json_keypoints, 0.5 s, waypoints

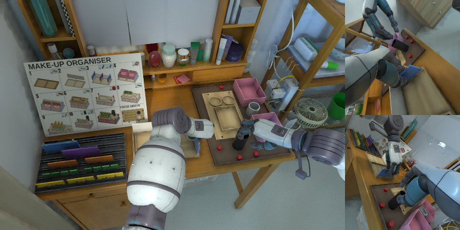R 525 -11 875, 39 7 -92, 80 48 38, 30, tips 21 32 153, 30 83 155, 6 83 154. L 642 134 815, 38 -12 -92, 25 97 -2, 2, tips 22 -46 153, 30 -67 155, 5 -68 155. Base. Camera 223 442 1605, 55 -26 -79, -39 -92 4
{"right": {"points": [478.5, -19.7, 985.0, 505.6, -22.8, 865.4, 545.4, 1.0, 884.3], "thumb": [21.4, 32.3, 153.4], "index": [29.6, 82.8, 154.7], "middle": [6.0, 82.7, 154.2]}, "left": {"points": [596.1, 148.5, 925.2, 644.8, 144.5, 815.1, 639.5, 123.6, 815.6], "thumb": [21.7, -45.8, 153.2], "index": [30.1, -67.4, 154.8], "middle": [5.5, -68.1, 154.8]}, "base": [0.0, 0.0, 0.000]}

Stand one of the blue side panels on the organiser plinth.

{"right": {"points": [480.0, -19.8, 986.0, 505.9, -22.7, 866.3, 545.9, 1.0, 884.8], "thumb": [21.1, 31.8, 153.0], "index": [29.6, 83.0, 154.7], "middle": [6.0, 83.0, 154.0]}, "left": {"points": [597.4, 151.1, 928.1, 646.6, 149.4, 817.9, 640.1, 123.9, 818.5], "thumb": [21.8, -43.2, 153.5], "index": [30.2, -69.6, 155.0], "middle": [5.4, -70.4, 155.1]}, "base": [-0.1, -0.4, 0.000]}
